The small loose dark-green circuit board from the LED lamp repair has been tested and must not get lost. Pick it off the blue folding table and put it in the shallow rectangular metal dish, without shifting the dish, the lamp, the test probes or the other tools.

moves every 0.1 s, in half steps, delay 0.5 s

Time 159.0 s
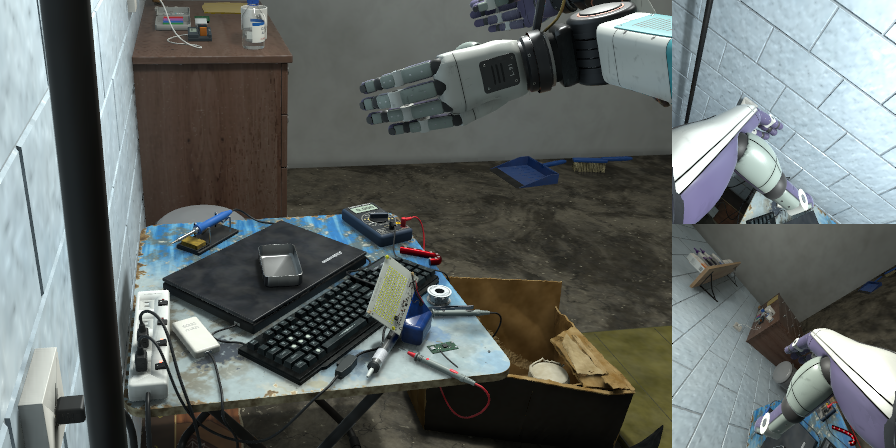C526 R560557575405532506512516598093t515490622i521603619m504605623r487605619l472601598e654586588 L517559454430534563565493576093t515510622i521397619m504395623r487394619l472398598e585543365

hold
Lm500501500
Li498500500m500515501r500508502l500502501
Li496500500m500539494r500536501l501519507
Li495500500m501557477r501558485l504543503
Lm502549466r503559464l509559481
Lm502527472r504536463l509546467
Lr502514474
Lm501503494r501502490l503506489
Lr501501495l501501498
Ll501501498e490506498
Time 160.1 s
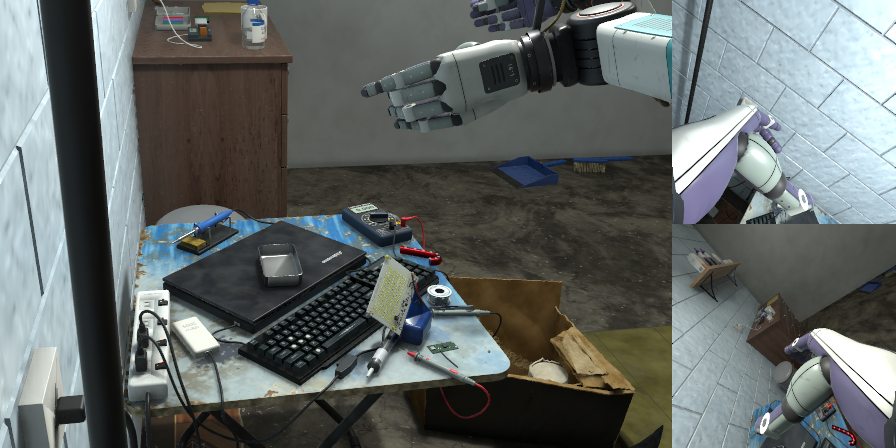C526 R560557575405532506512516598093t515490622i521603619m504605623r487605619l472601598e654586588 L517559454430534563565493576074t515510622i517397619m505446610r487444614l474432605e585543365

Lr500501497l501501497e474518496
L500500500e464524494
R502498499 L497500493t500497500i500503501e469528490
L490506478501498497500t500493500i499506502e478532481
L481518458502496495500t500490500i499508502
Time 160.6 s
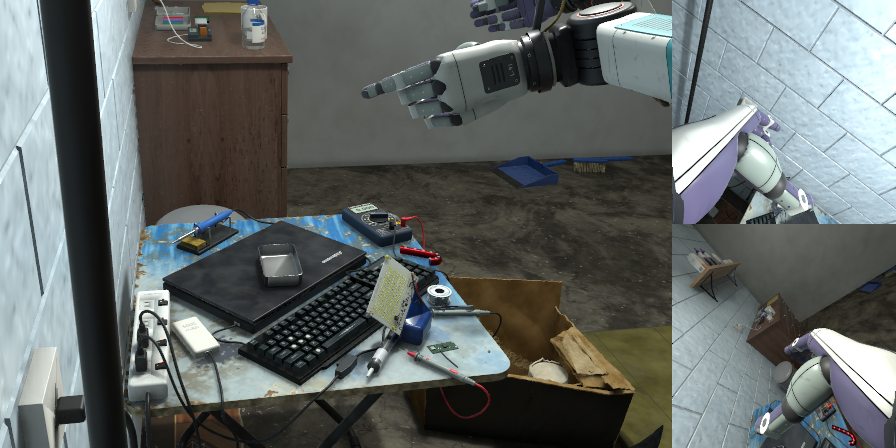C526 R560557575405532506512516598093t515490622i521603619m504605623r487605619l472601598e654586588 L517559454430534563565493576065t515510622i516397619m507464587r491468581l481467574e585543365

L471534441504494489500t500490500i500509502
L464552435504496485500t500491497i500509498
L462570438503498481500t500489490i500509493
L467580456500502480500t500490487i500509488
L477578482498508481500t501491489i501509487
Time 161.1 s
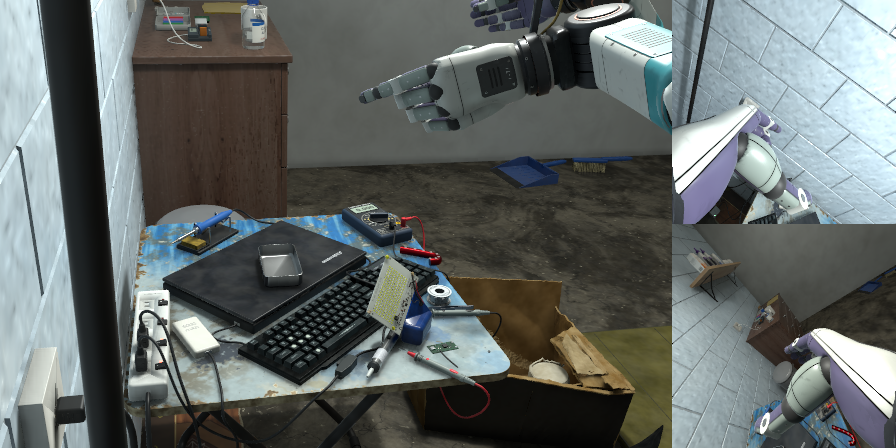C526 R560557575405532506512516598093t515490622i521603619m504605623r487605619l472601598e654586588 L516561451430535563564492576057t515505622i515401620m507464587r491468578l481468571e578549362

L485574500496512482500t501492493i501510491e486560493
R504496498 L490576513494514483500i502509495e517504488
L495584528493520484500t501495497i501503498e510498493
L498588549491526484500t500496498i500503500e476524511
L505580566489530485500t500499499i500501500e443562525
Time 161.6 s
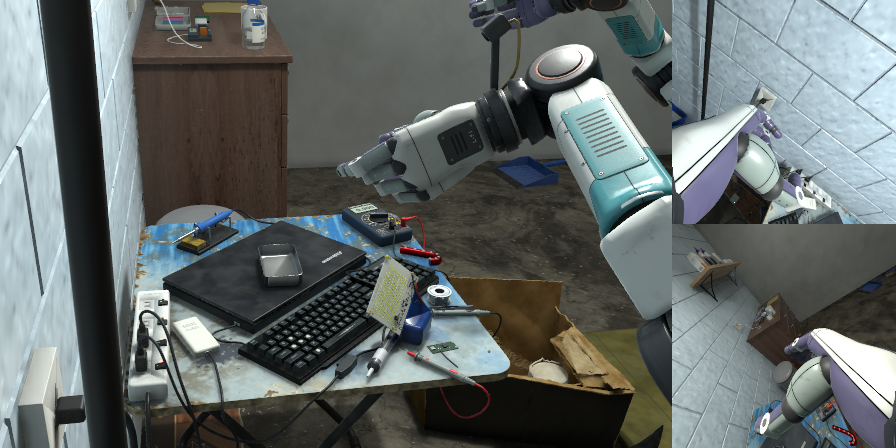C526 R559558575405532506512516598093t515490622i521603619m504605623r487605619l472601598e654586588 L506578437436544563562480576032t515488611i515417612m507464587r491468578l481468571e568578351

L516570574486534489500t500495499i501507498m500500498r500501498l501500498e421600548
L522560578486534493500t500499499i500501500m499500500r500500499l501499500e417620565
L528550582485534496500t500496499i500503499m499500500r500500499l501500500e425604577
L533544588484536498500t500501500i499498501m500500501r500500501e435584584
R503498501 L538538584483534501500
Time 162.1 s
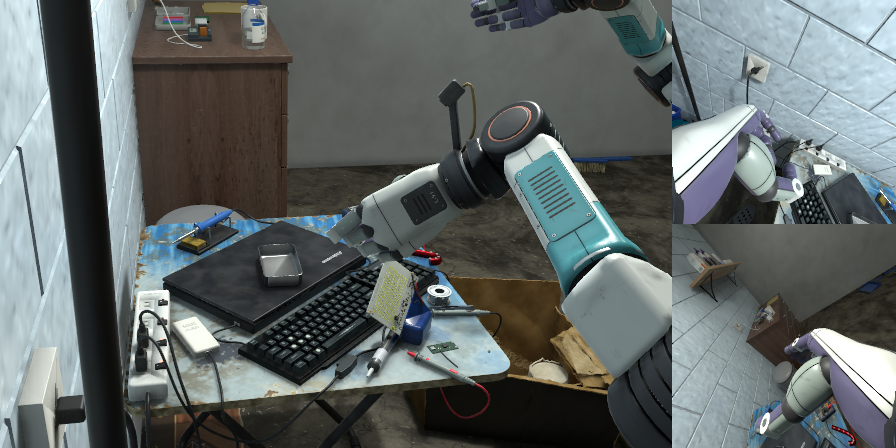C526 R560557575405532506512516598093t515490622i521603619m504605623r487605619l472601598e654585588 L505601446457557571573475564019t517479605i517426605m507464587r491468578l481468571e565588351

L539536577483534501500t500501500
R500500500 L540532574482534504500i500499500l500499500
L544528570481532506500r500500499
L546526563482530508500
L545526557483532510500
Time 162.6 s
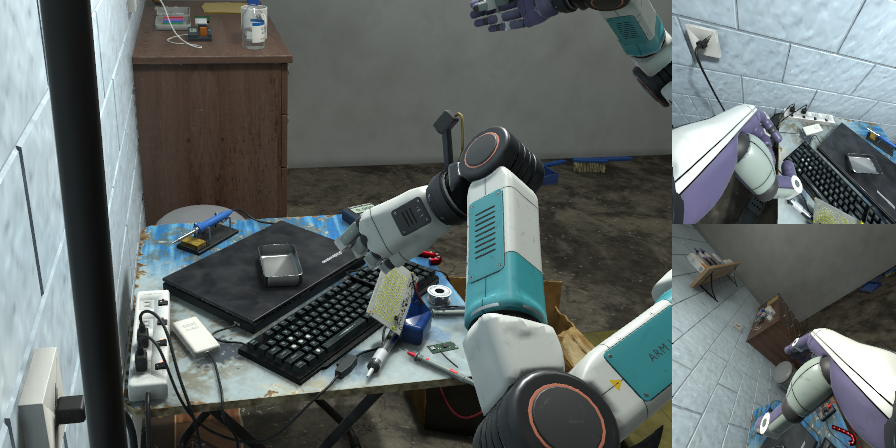C526 R560557575405532506512516598093t515490622i521603619m504605623r487605619l472601598e654586588 L514617468484569571589479541015t517476604i517429605m506464586r492469578l482468570e545614369

L545526552481532511500e482504558
R502498499 L544526550479530512500e481490555
L545524546480528513500e481480550
L545524541480528513500e482476548
L542524536478528514500e482474548
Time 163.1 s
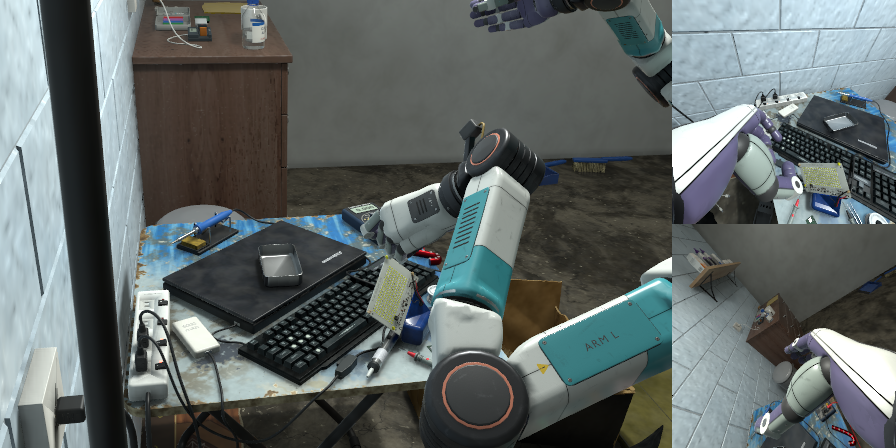C526 R560557575405532506512516598093t515490622i521603619m504605623r487605619l472601598e654586588 L526626486500580560598489515016t517477604i517428605m506464587r492469578l482467570e534624390

L539524533479526516500e485472546
L536524528479526516500e487470545
L535524524478526519500e489462544
L531526521478524519500e489454544
L530524517478522519500e491448543
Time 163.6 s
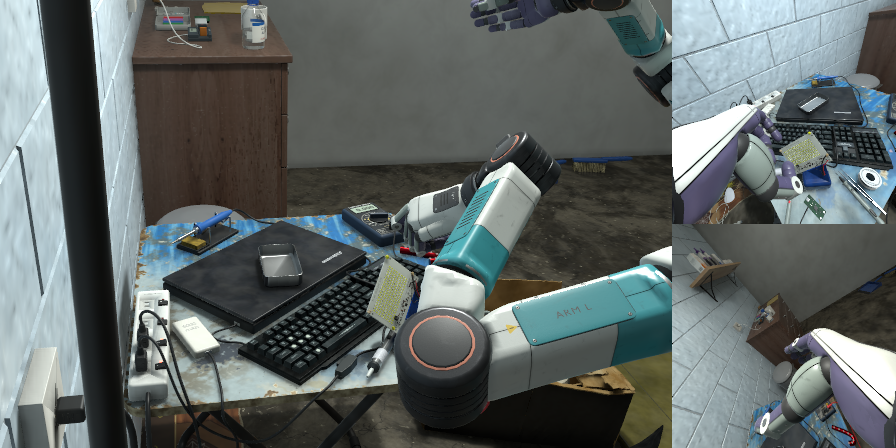C526 R560557575405532506512516598093t515490622i521603619m504605623r487605619l472601598e654585588 L538633499504591541599501488016t517477604i517428605m506464587r492469578l482467570e529622405

L528526514478522519500e494448544
L525528511479522521500e498452545
L519528509477522521500e501458546
L518528505477522521500e503452547
L515528504477520521500e508444553
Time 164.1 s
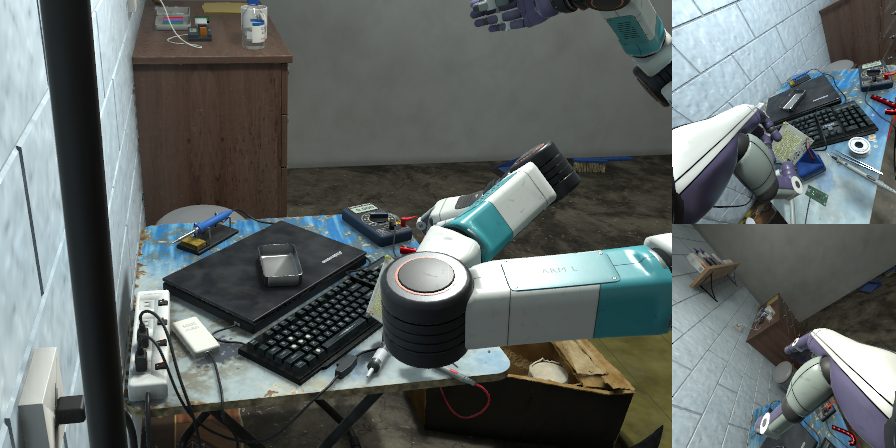C526 R560557575405532506512516598093t515490622i521603619m504605623r487605619l472601598e654586588 L547641505495598521592513464016t517477604i517428605m506464587r492469578l482467570e525612418

L512528501478518523500e512442556
L509530500478518523500e518442560
L505532498476518524500e517450558
L504534494476518524500e518472555
L503536492478518523500
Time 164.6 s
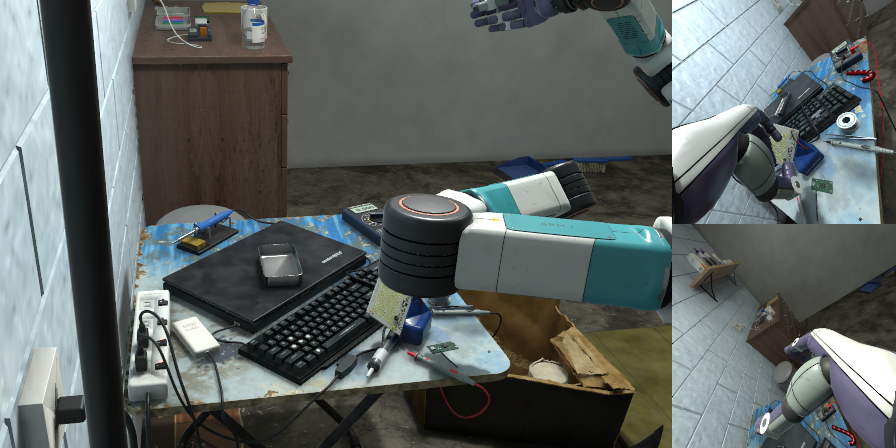C526 R560557575405532506512516598093t515490622i521603619m504605623r487605619l472601598e654586588 L552649507477597502579520442016t517477604i517428605m506464587r492469578l482467570e525599430

L501538493479518522500
L504542494481516522500
L504544494486514517500
L508546494488510512500
L510538493492508506500
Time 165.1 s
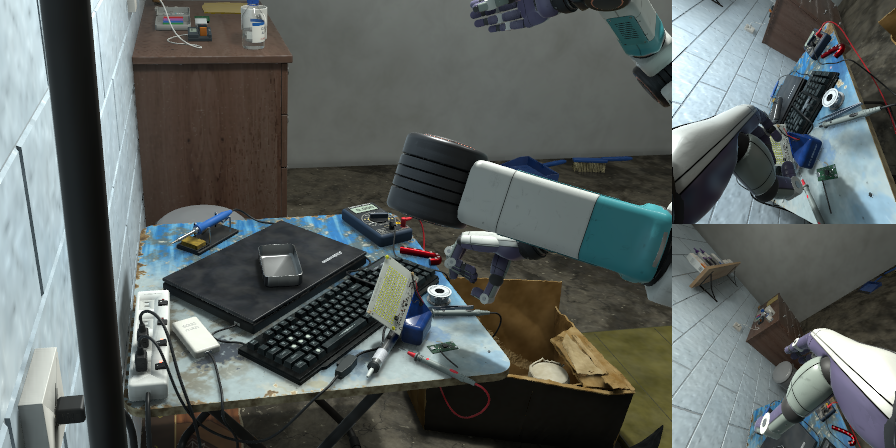C526 R560557575405532506512516598093t515490622i521603619m504605623r487605619l472601598e654586588 L552658506455588487563521425016t517477604i517428605m506464587r492469578l482467570e529586446

L509526496
L505514498498502501500
hold
hold
hold
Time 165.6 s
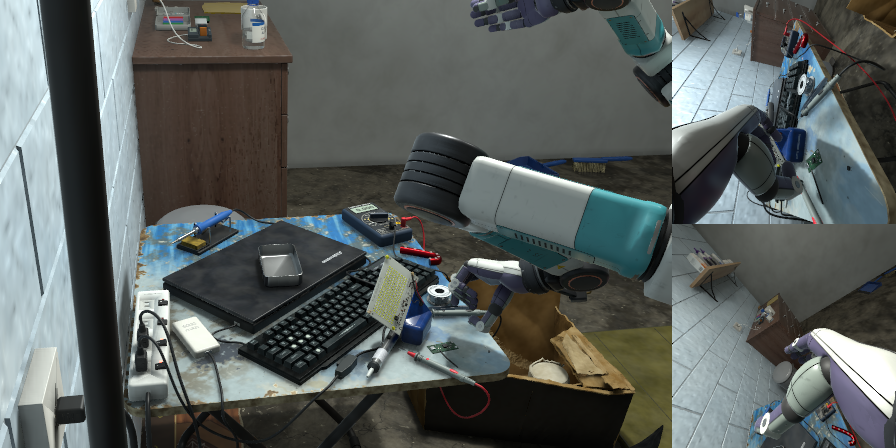C526 R560557575405532506512516598093t515490622i521603619m504605623r487605619l472601598e654586588 L553669504440578481549518415016t517477604i517428605m506464587r492469578l482467570e533591458

hold
hold
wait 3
L497500497496502502500
L492502497492506501500
L488506497486510502500
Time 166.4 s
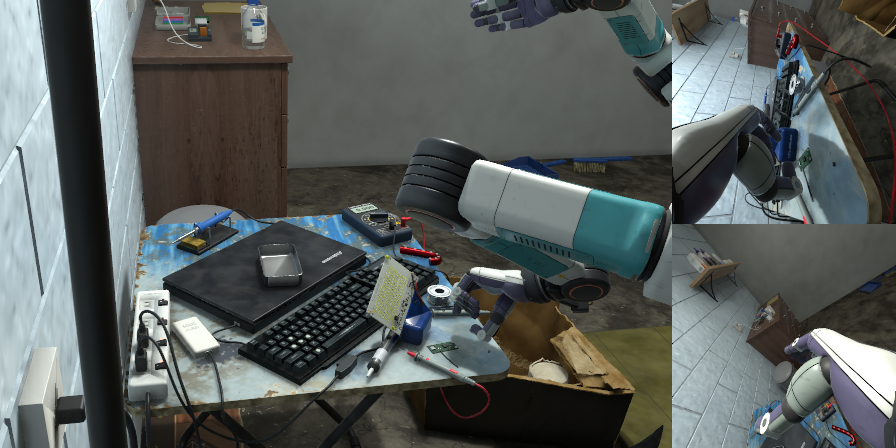C526 R560557575405532506512516598093t515490622i521603619m504605623r487605619l472601598e654586588 L554672504439577481548517414016t517477604i517428605m506464587r492469578l482467570e533593460

L483508497482514504500
L480510496480514505500
L478514495482512504500
L478522495486510504500
L478528495490506502500
L485528496
L492524497500502500500
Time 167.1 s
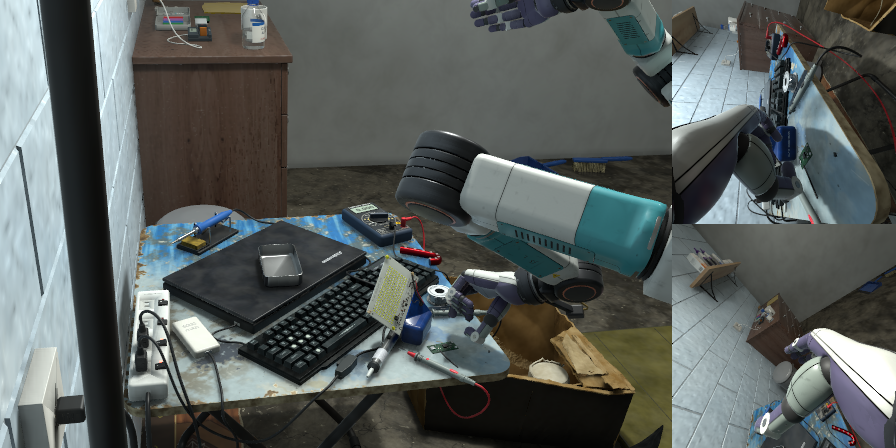C526 R560557575405532506512516598093t515490622i521603619m504605623r487605619l472601598e654586588 L551673503436574479541509409016t517477604i517428605m506464587r492469578l482467570e533590459

L497520497
L500512500
L502506499
L502502499
hold
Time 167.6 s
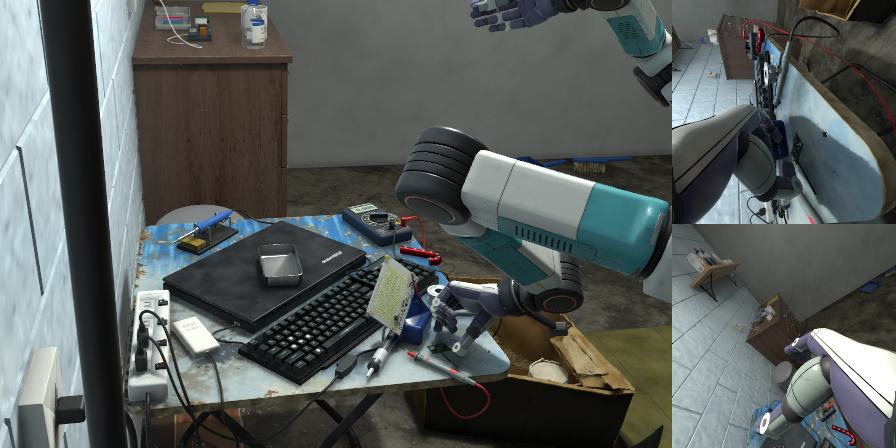C526 R560557575405532506512516598093t515490622i521603619m504605623r487605619l472601598e654586588 L545679501432569475534500406016t517477604i517428605m506464587r492469578l482467570e533590458

Li500500501
Lt501499500i500501501
Lt501495500i500504500
Li501505500
hold
Lt501498500i501505500
Li501505499
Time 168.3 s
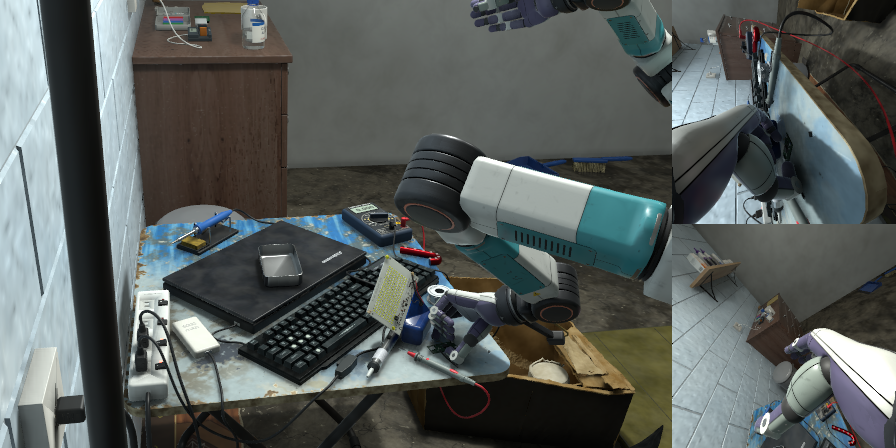C526 R560557575405532506512516598093t515490622i521603619m504605623r487605619l472601598e654586588 L545682501432569476534501406016t516477604i517428605m506464587r492469578l482467570e533592459

Lt501498500i501505499
Lt500497500i501505499
hold
Lt500497500i500505500
hold
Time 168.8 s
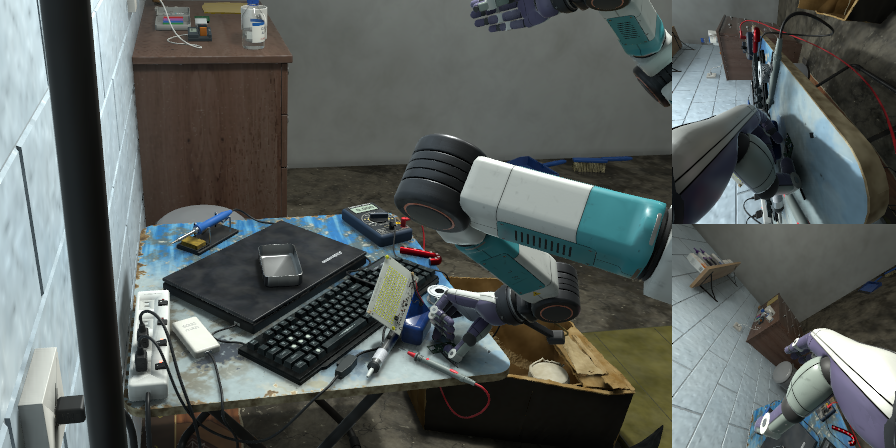C526 R560557575405532506512516598093t515490622i521603619m504605623r487605619l472601598e654586588 L545682502432569476534501406009t517472604i517431605m506464587r492469578l482467570e533592459

Lt501498500i501505499
Lt500498500i501505499
Lt500498500i501505499
Lt500499500i500502499
Lt500500499i500503499m500500499r500500499l501500500
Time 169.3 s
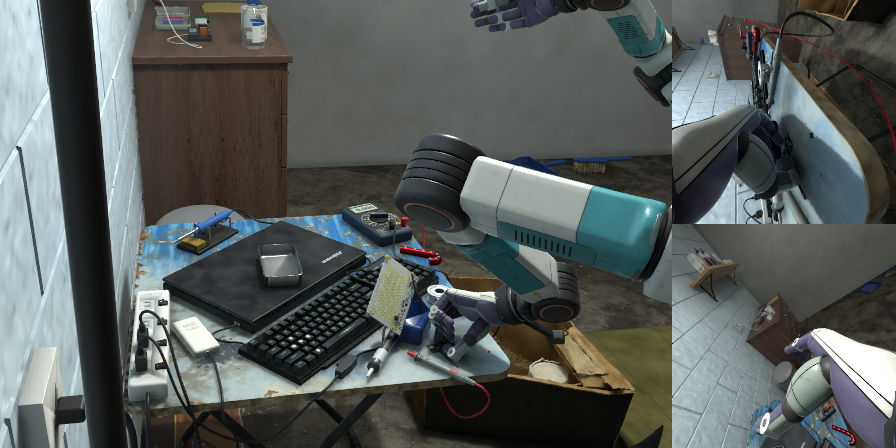C526 R560557575405532506512516598093t515490622i521603619m504605623r487605619l472601598e654586588 L545682502432569476534501406003t517468604i518435605m506464587r492469578l482467570e533592459

Lt501499498i501504498m500502496r500501496l501501497
L501498497t501498498l501501496
L501494497m500502496r500501496l501501496
L502486499t500498499m500502496r500501496l501501496
L504480500t499499500m500501496r500501496
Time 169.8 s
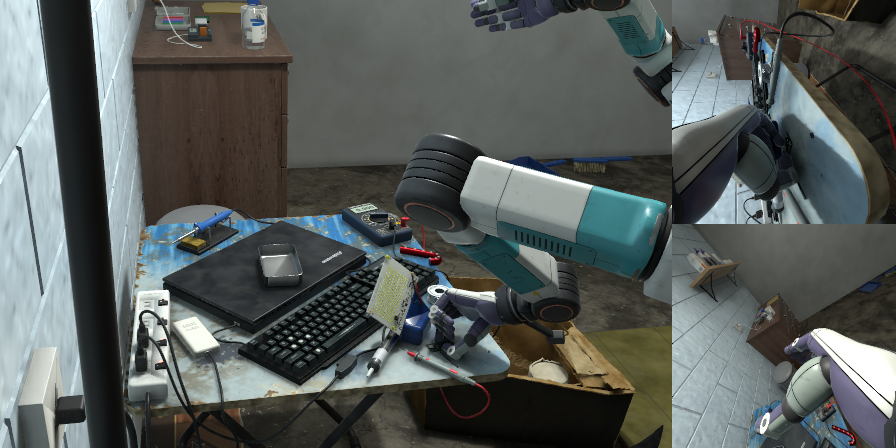C526 R560557575405532506512516598093t515490622i521603619m504605623r487605619l472601598e654586588 L545682502432569476534501406001t517467604i518437605m506464587r492469578l482467570e533592459

L505476502r500501496
L508474503r500500497
L511472504
L512474503
L510480502
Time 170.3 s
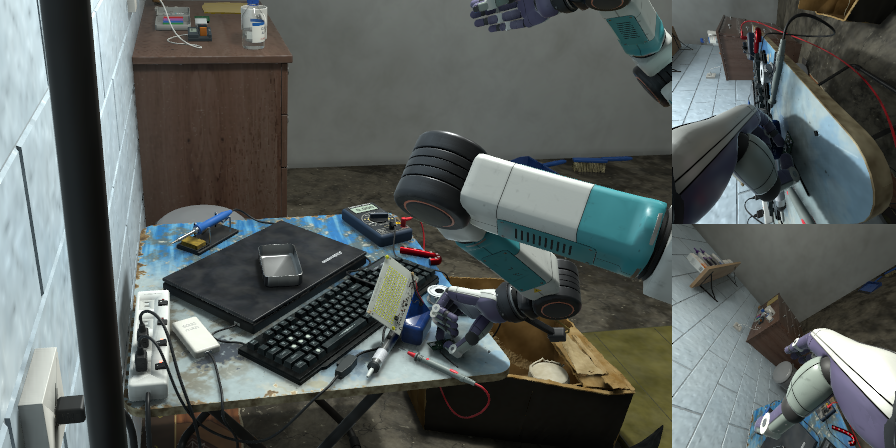C526 R560557575405532506512516598093t515490622i521603619m504605623r487605619l472601598e654586588 L545680501432569476534500406000t518467604i519438605m507467581r492470573l483469564e533591458

L507488501
hold
hold
hold
L501486502
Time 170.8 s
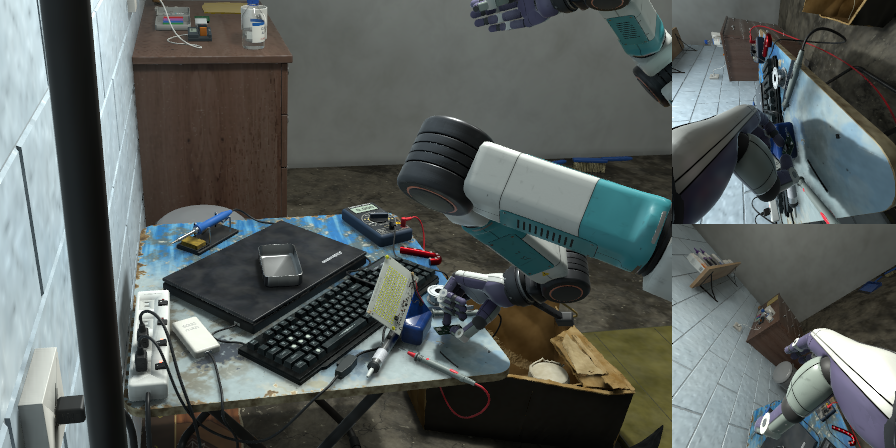C526 R560557575405532506512516598093t515490622i521603619m504605623r487605619l472601598e654586588 L548674502432569476534500406000t518467604i519438605m507467579r492470570l483469563e534586458

L500470504
L495452509500502500500
L492440517
L484430529499504498500
L478424545
L469424558501504497500
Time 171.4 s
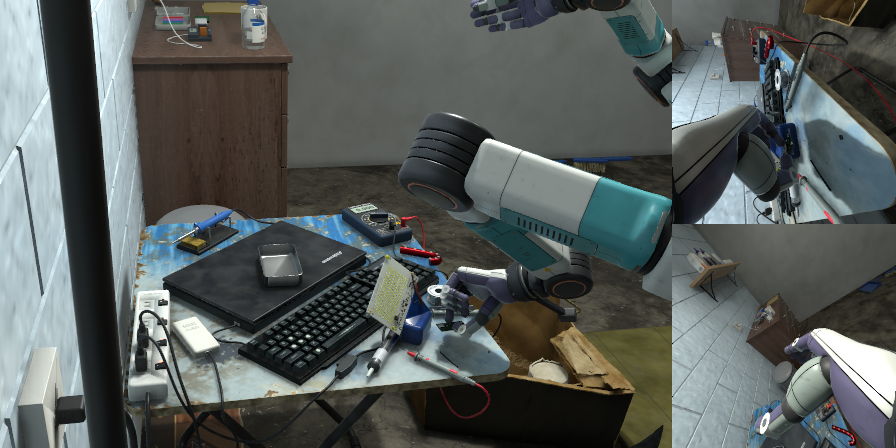C526 R560557575405532506512516598093t515490622i521603619m504605623r487605619l472601598e654586588 L548672503432569476534500406000t518467604i519438605m507467579r492470570l483469563e534585458

L459430569502506499500
L446448575502506499500
L433468576502506499500
L422490570501506497500
L414506563502506499500t500498498i500503499
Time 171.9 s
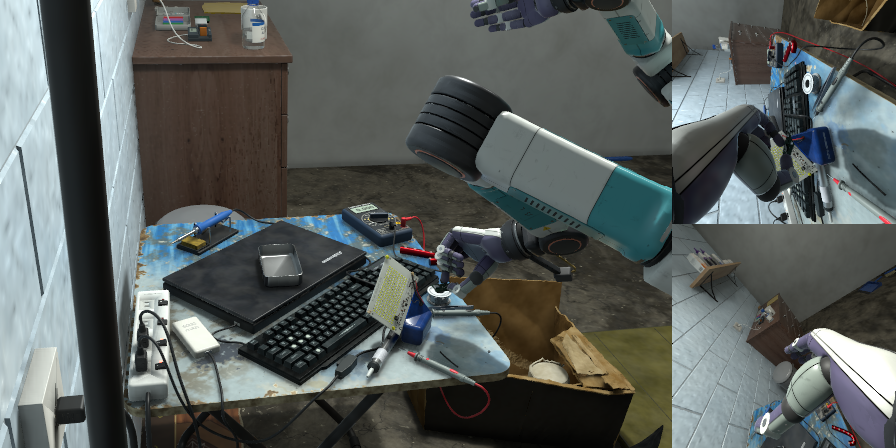C526 R560557575405532506512516598093t515490622i521603619m504605623r487605619l472601598e654586588 L545655509432570477531499405000t518467604i519438605m507467579r492470570l483469563e535571452

L405520553502506499500t500497498m500500499
L404528545502506499500m500500498r500500498l501499500
L402532540i501504498m500500498
L402536535500504500500m500500498r500500497l501500499
L406536531500504500500
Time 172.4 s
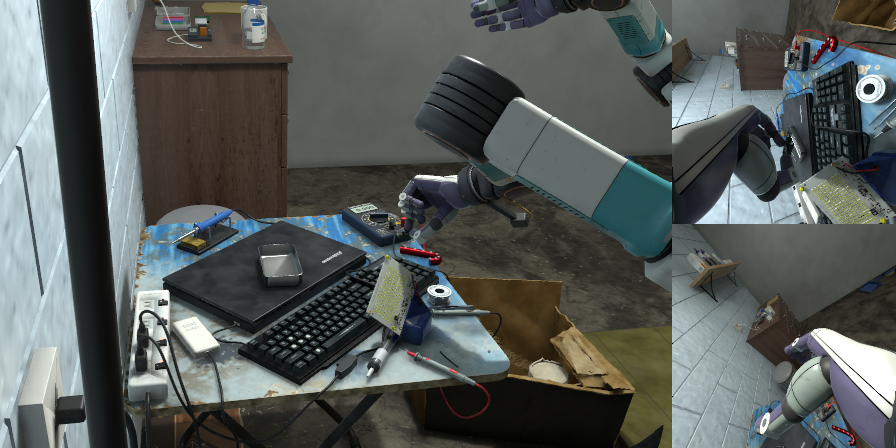C526 R560557575405532506512516598093t515490622i521603619m504605623r487605619l472601598e654586588 L529644529432571481527499404000t518467604i519438605m507467579r492470570l483469563e537567450

L413536526503504501500
L426534520
L437530515500502500500
L449524514500502500500
L461520511
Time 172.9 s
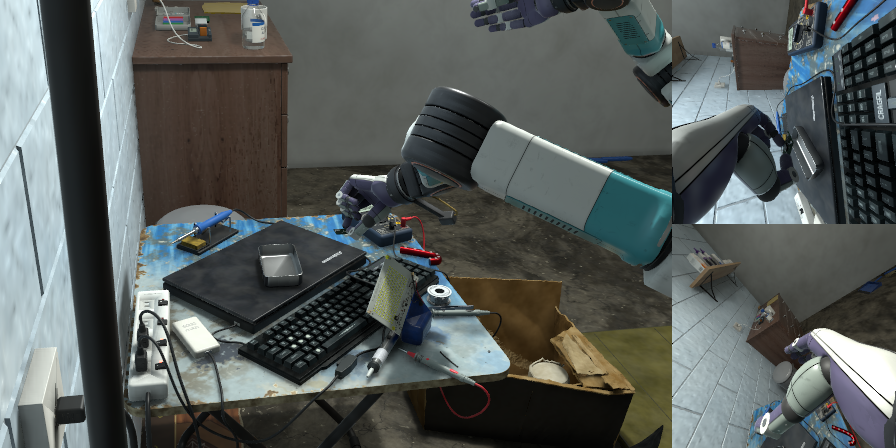C526 R560557575405532506512516598093t515490622i521603619m504605623r487605619l472601598e654586588 L502651542433572483523499403000t518467604i518438605m507467577r492470569l483469562e534577453

L474514505
L484508503t500498499
Lt500499499m500500501r499500500l500500501
Ll500500502
hold
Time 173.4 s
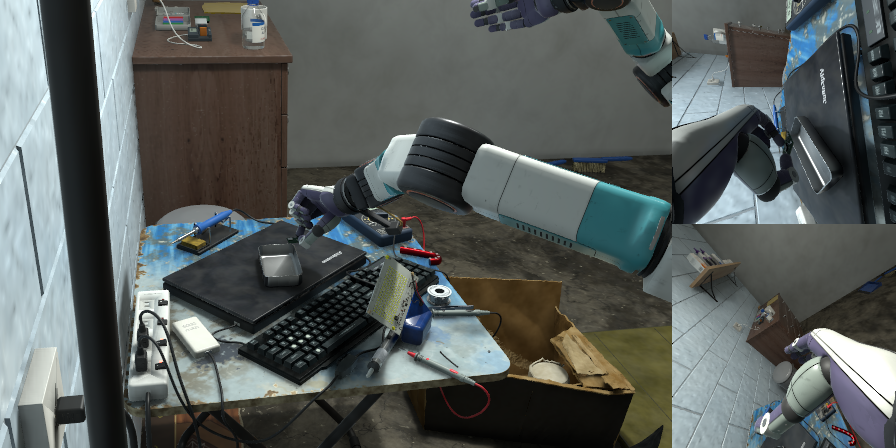C526 R560557575405532506512516598093t515490622i521603619m504605623r487605619l472601598e654586588 L483658548432572485521499402000t518467604i518438605m507467576r492470569l483469561e533587458

L500498500m500500501
hold
hold
L489506500500504500500
L477516502500508500500
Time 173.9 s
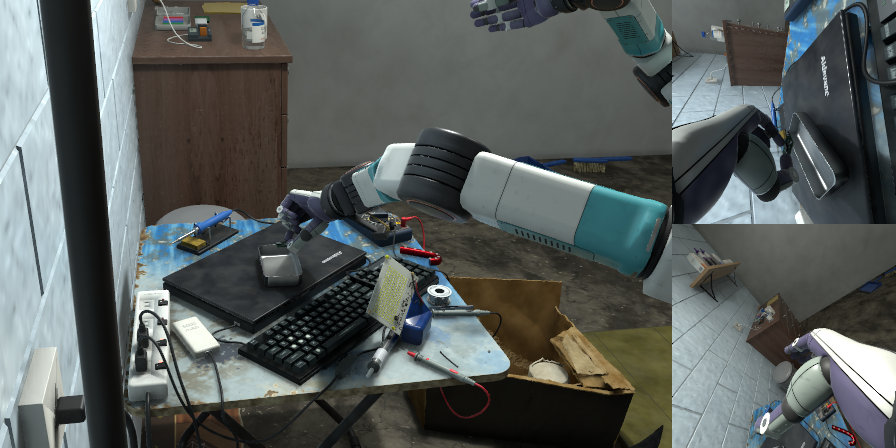C526 R560557575405532506512516598093t515490622i521603619m504605623r487605619l472601598e654586588 L479661549432572485521500402000t518467604i518438605m507467577r492470569l482469562e534590460

L473532499e496536502
L478542499e496550502
L485544500500502500500
L493540499
L498530501
L499522498
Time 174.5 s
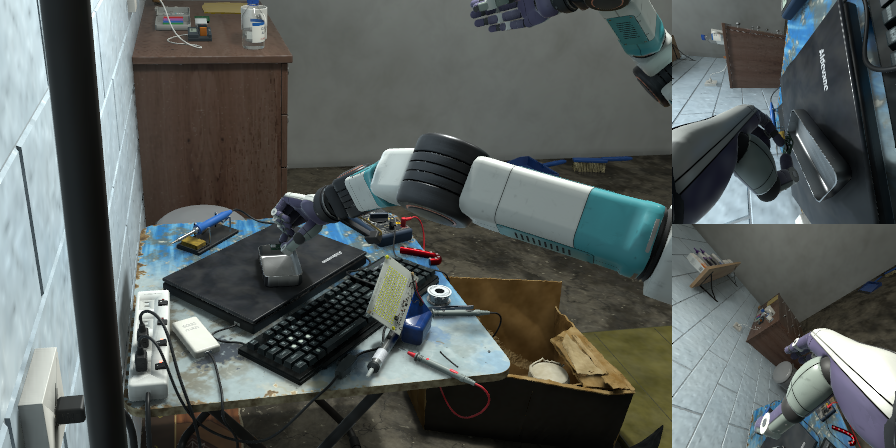C526 R560557575405532506512516598093t515490622i521603619m504605623r487605619l472601598e654586588 L475663549432572488517500402000t518467604i518438605m507467578r492470569l482469562e534592460

L502516499
L502514499
L502514499500500500500
L502514499
hold
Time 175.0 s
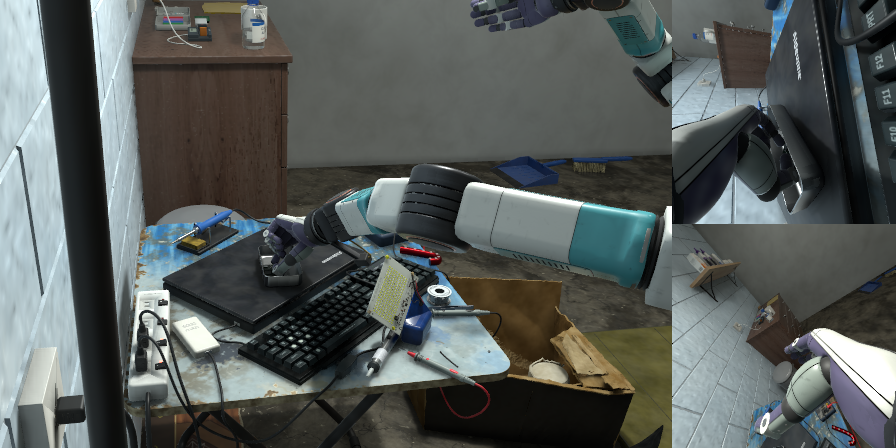C526 R560557575405532506512516598093t515490622i521603619m504605623r487605619l472601598e654586588 L473674549432572488516499401000t518467604i518438605m507467578r492470569l482469562e534602461

hold
L502506499t500499500i500502499
L502500499t500500501i500500501r500500499l500500499
L502498499t500501500i500499500r500500501l500500501
L502496499r500500501l500500501
L499486498t500502500i500498500r499500500l501500500
L499470498t500501500i500499500m500500501r500500501l500500501
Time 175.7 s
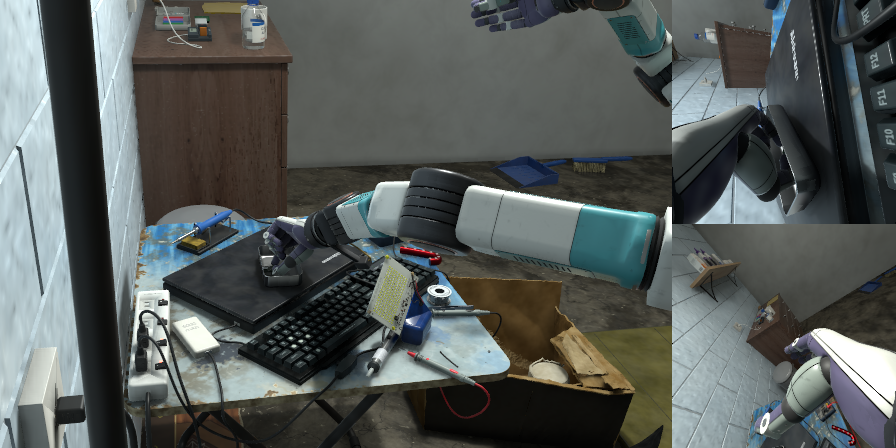C526 R560557575405532506512516598093t515490622i521603619m504605623r487605619l472601598e654586588 L472674549431572489517501401000t518467604i518438604m507467578r492470569l482469562e534603461

L503450497t500503500i499497500m500499503r500499503l501500504
L506434495t500506501i499494501m500499505
L514418487t499509501i499491501m500499505r500499503l501500504
L525410478t499510502i499489500m500499504r500499503l500499502
L539418465t498510503i498489502m500499503r500499503l500499502
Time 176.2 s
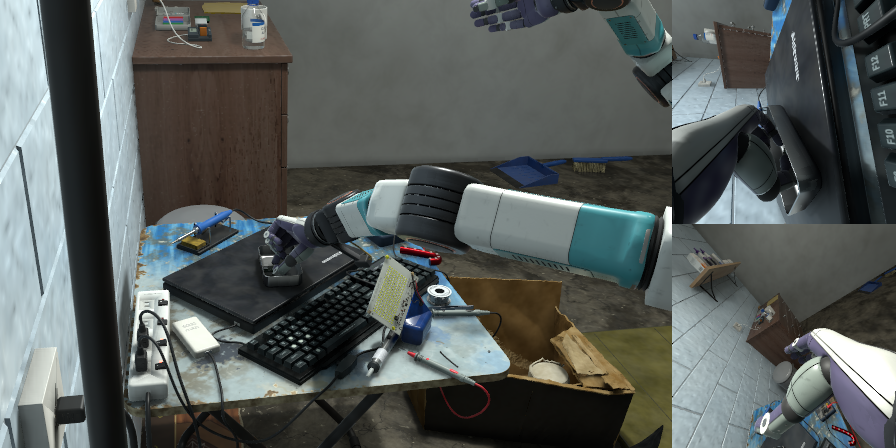C526 R560557575405532506512516598093t515490622i521603619m504605623r487605619l472601598e654586588 L473673549431572489516500401001t518468604i518437605m507467578r491471570l482470562e533602461

L549436454t498511507i498490507m499498503l500499502
L550458451i498492508r500500502l500499502
L547474457t499505504l500499502
L536486468i500498502l500499502
L523494479t500501501
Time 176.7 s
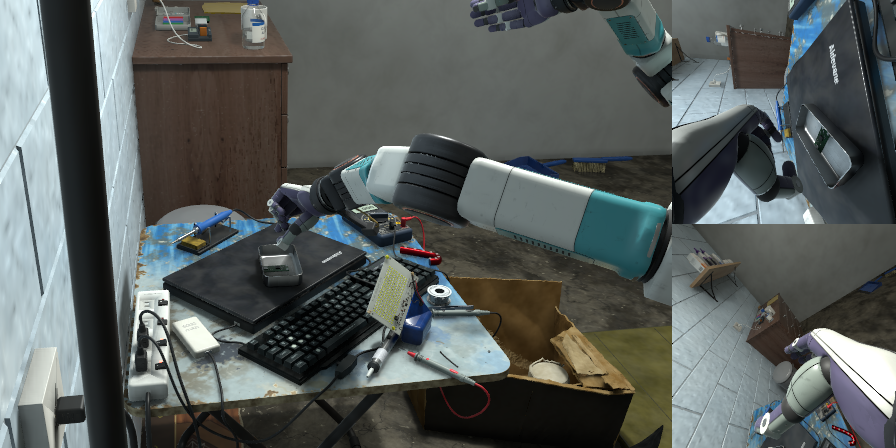C526 R560557575405532506512516598093t515490622i521603619m504605623r487605619l472601598e654586588 L476654546431572489516500401017t517478605i517427605m507466584r492469575l482470567e532588454

L512496488
hold
hold
hold
hold
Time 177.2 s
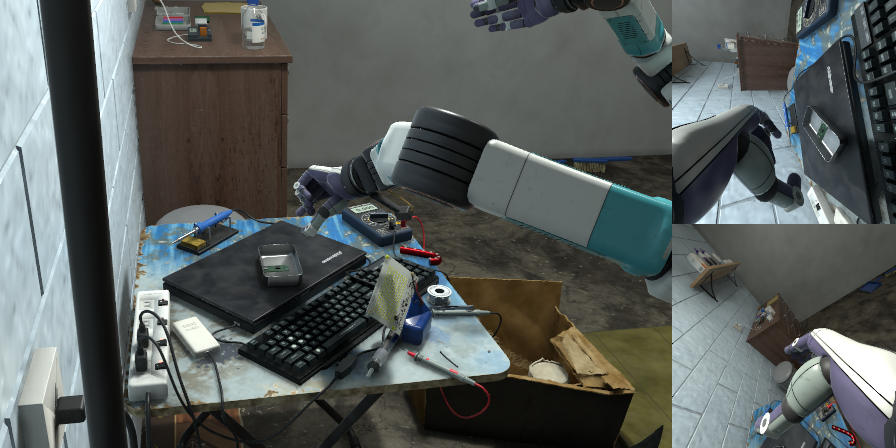C526 R560557575405532506512516598093t515490622i521603619m504605623r487605619l472601598e654586588 L488644535431572489516500401035t515489612i515415614m506464586r492469578l482468570e530578440

hold
hold
L500500500
hold
hold
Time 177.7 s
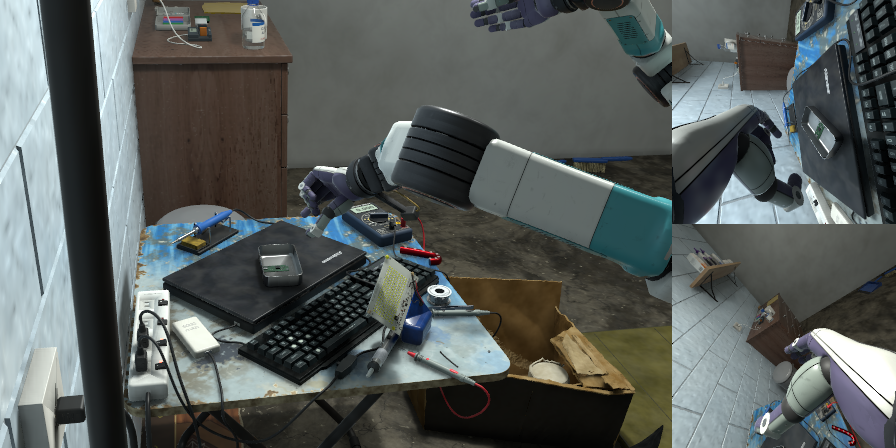C526 R560557575405532506512516598093t515490622i521603619m504605623r487605619l472601598e654586588 L489643534431572489516500401035t515490613i515415614m506464586r492469578l482468570e530577439

hold
hold
hold
hold
hold
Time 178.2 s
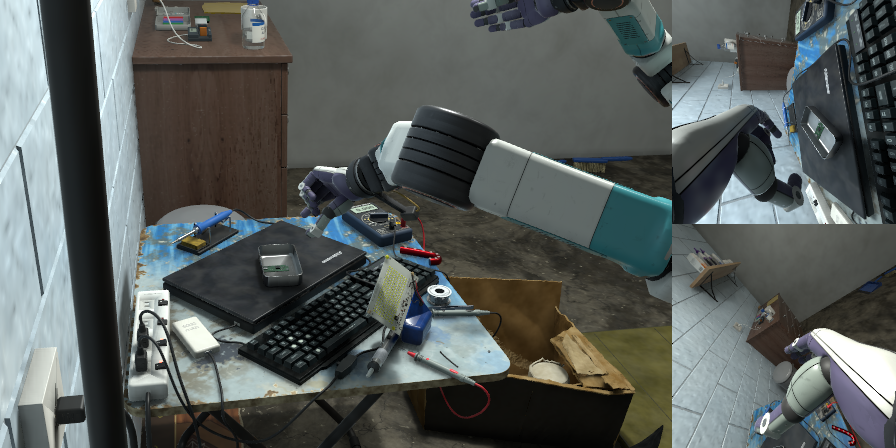C526 R560557575405532506512516598093t515490622i521603619m504605623r487605619l472601598e654586588 L489643534431572489516500401035t515490613i515415614m506464586r492469578l482468570e530577439

done
